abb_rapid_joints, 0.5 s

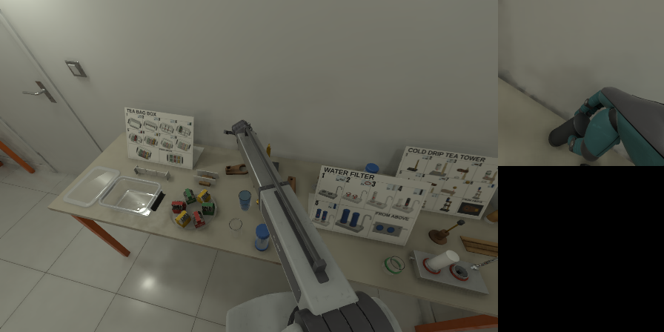R joints -13 81 321 -25 -51 44, 929 154 106, 0 0 -100, 94 -34 0, 32, tips 15 22 122, 24 69 123, 7 70 123, -8 29 71, -17 30 62. Torso joints 715. Base. Head -2 48. Camera 33 169 914, 67 -2 -74, -4 -100 0
MoveAbsJ [-13.0,80.7,320.8,-25.1,-51.3,43.7], vmax, fine, tool0;
g_MoveTo 32.2;
Set_thumb [15.1,22.3,121.9];
Set_index [24.2,69.3,123.3];
Set_middle [6.6,69.7,122.8];
Set_ring [-8.1,29.2,71.2];
Set_little [-16.6,30.4,62.1];
Set_torso [715.2];
Set_base [0.0,0.0,0.0];
Set_head [-2.0,47.9];

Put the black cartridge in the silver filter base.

MoveAbsJ [-13.0,82.7,312.5,-24.4,-53.0,42.7], vmax, fine, tool0;
g_MoveTo 15.9;
Set_thumb [16.9,43.7,115.2];
Set_index [22.5,57.7,120.7];
Set_middle [5.7,58.4,119.2];
Set_ring [-8.0,28.1,64.9];
Set_little [-16.0,31.0,57.9];
Set_base [-0.1,0.1,0.0];
